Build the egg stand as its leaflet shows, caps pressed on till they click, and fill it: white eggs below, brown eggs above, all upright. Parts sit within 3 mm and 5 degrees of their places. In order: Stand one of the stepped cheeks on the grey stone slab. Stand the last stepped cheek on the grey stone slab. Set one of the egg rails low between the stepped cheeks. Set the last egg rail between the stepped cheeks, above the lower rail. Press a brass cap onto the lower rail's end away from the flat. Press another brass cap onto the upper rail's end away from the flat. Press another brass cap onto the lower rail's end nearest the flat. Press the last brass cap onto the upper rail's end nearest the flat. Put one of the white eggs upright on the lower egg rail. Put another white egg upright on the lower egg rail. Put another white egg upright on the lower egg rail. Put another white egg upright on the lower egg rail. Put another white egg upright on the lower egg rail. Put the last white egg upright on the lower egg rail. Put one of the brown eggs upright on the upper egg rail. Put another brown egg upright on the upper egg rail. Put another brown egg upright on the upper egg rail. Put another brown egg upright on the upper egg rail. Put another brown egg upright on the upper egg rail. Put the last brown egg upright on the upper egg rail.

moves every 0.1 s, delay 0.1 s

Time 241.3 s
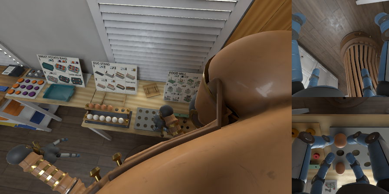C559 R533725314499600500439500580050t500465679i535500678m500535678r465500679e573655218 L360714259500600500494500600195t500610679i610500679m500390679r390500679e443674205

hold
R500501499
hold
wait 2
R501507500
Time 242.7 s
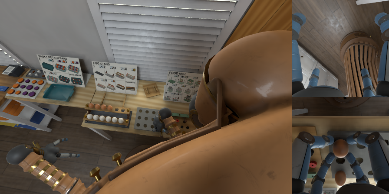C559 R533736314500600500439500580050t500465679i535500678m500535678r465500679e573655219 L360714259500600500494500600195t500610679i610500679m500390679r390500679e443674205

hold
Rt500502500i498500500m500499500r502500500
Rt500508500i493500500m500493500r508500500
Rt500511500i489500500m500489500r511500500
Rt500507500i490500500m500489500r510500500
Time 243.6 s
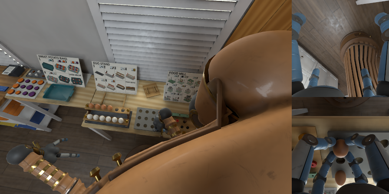C559 R533736314499600500439500580039t500472679i530500679m500530680r471500680e573655219 L360714259500600500494500600195t500610679i610500679m500390679r390500679e443674205

R500498500i489500495m500488494
R499489500r511501495
R497478502501500500500m500489495
R486472505
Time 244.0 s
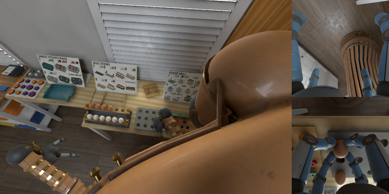C559 R533734314499600500439500580037t500473678i529500678m500529678r472500678e573655219 L360714259500600500494500600195t500610679i610500679m500390679r390500679e443674205

R473470510501500500500
R464473513501500501500
R459477514501500501500
R457481515501500501500
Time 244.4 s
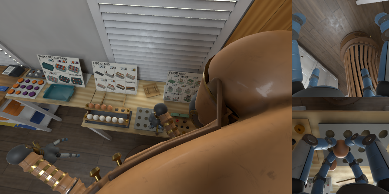C559 R522721318499600502439498580037t500473678i529500678m500529678r472500678e570659225 L360714259500600500494500600195t500610679i610500679m500390679r390500679e443674205

R456484516501500502500
R455485517502500503500
R454485517502500503500
R455487516502500503500
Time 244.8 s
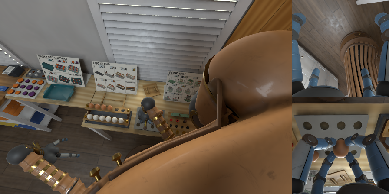C559 R503714326497600505440494580037t500473678i529499678m500529678r472500678e563667239 L360714259500600500494500600195t500610679i610500679m500390679r390500679e443674204

R455488515502500504500
R455489515501500504500
R455489517501499503500
R454490517501499503500
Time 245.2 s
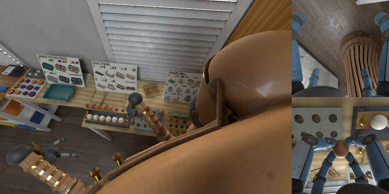C559 R482709333493599507440490580037t500473678i529499678m500529678r472500678e554672256 L360714259500600500494500600195t500610679i610500679m500390679r390500679e444674204

R452490517
R452492517500500502500
R453494517499500501500
R455499517497500498500
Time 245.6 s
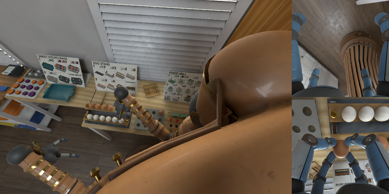C559 R460705341491599508440488579037t500473678i529499678m500529678r472500678e542674276 L361714258500600500494500600195t500610679i610500679m500390679r390500679e444674204

R460504517495500495500
R473510512495500495500
R485513506496500496500
R495508502
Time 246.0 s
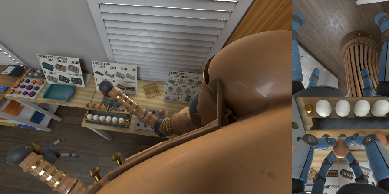C559 R444707348499600502440497580037t500473678i529499678m500529678r472500678e529671295 L361714258500600500494500600195t500610679i610500679m500390679r390500679e444674203

hold
hold
R502500499
hold
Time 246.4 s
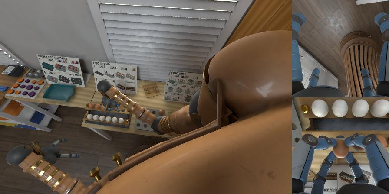C559 R442709348500600500440500580037t500473678i529499678m500529678r472500678e527670298 L361714258500600500494500600195t500610679i610500679m500390679r390500679e444674204

hold
R501507499
R502514498
R502514498
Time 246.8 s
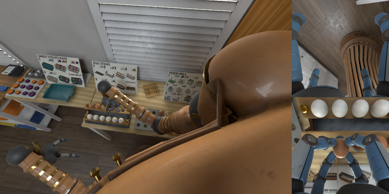C559 R442711348500600500440500580037t500473678i529499678m500529678r472500678e528671297 L361714258500600500494500600195t500610679i610500679m500390679r390500679e444674204

R501510499
hold
R502502499t500507497m501490496r510501496
hold
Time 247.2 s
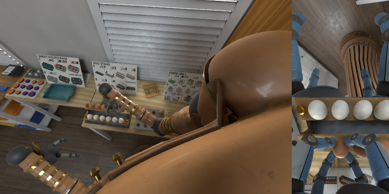C559 R442715348500600501440500580037t500473678i529499678m500529678r472499678e528671296 L361714258500600500494500600195t500610679i610500679m500390679r390500679e444674204

hold
R501502500t500506498i492501497m501492497r508501497
Rt500502499i497500499m500497499r503500499
Rt500499500i501500500m500501500r499500500
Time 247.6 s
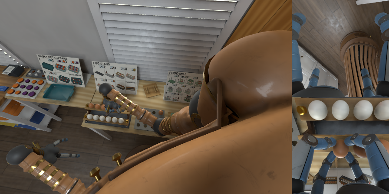C559 R442715348500600501440499580037t500472678i529499678m500529678r472499678e529671296 L361714258500600500494500600195t500610679i610500679m500390679r390500679e444674204

Ri501500500m500502500r499500500
Rt500499500i502501500m500502500r498501500
Rt500498500i502501500m500503500r498501500
Rt500496499i504501499m500504500r496500499
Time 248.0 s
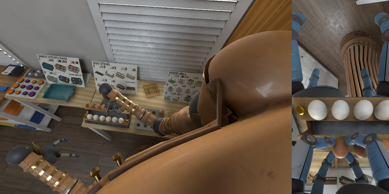C559 R442715348500600500440500580041t500470679i531498679m500531678r470499679e529671295 L361714258500600500494500600195t500610679i610500679m500390679r390500679e444674204

Ri503500500m500502500r497500500
R501491499t500497500i502500500r497500500
R501480499m500501501r498500501
R507471499502500503500i501501501r498500501
